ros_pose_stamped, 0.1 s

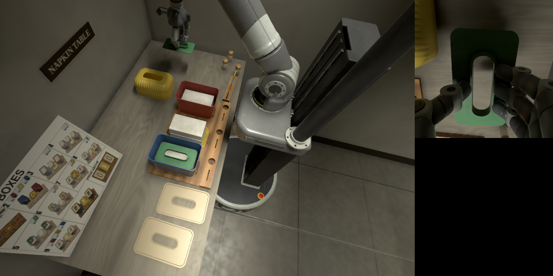R 558 -337 190, 1 0 -100, 3 -100 0, 31, tips 0 -30 175, 30 24 178, 0 24 178, -30 24 178. Base. Camera 204 553 836, 7 -48 -88, -96 -26 7
pose: {position: {x: 0.5576, y: -0.3373, z: 0.1898}, orientation: {x: 1.000, y: 0.013, z: 0.005, w: 0.001}}
gripper: {position: 0.0314}
thumb: {thumb_x: 0.0000, thumb_y: -0.0304, thumb_z: 0.1755}
index: {index_x: 0.0303, index_y: 0.0244, index_z: 0.1780}
middle: {middle_x: 0.0000, middle_y: 0.0243, middle_z: 0.1778}
ring: {ring_x: -0.0303, ring_y: 0.0243, ring_z: 0.1778}
base: {forward: 0.0000, left: 0.0000, turn_left: 0.000}

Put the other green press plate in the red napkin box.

pose: {position: {x: 0.5289, y: -0.2974, z: 0.1898}, orientation: {x: 1.000, y: 0.013, z: 0.000, w: -0.001}}
gripper: {position: 0.0165}
thumb: {thumb_x: 0.0000, thumb_y: -0.0209, thumb_z: 0.1728}
index: {index_x: 0.0303, index_y: 0.0198, index_z: 0.1769}
middle: {middle_x: 0.0000, middle_y: 0.0197, middle_z: 0.1763}
ring: {ring_x: -0.0303, ring_y: 0.0197, ring_z: 0.1763}
base: {forward: 0.0000, left: 0.0001, turn_left: 0.000}
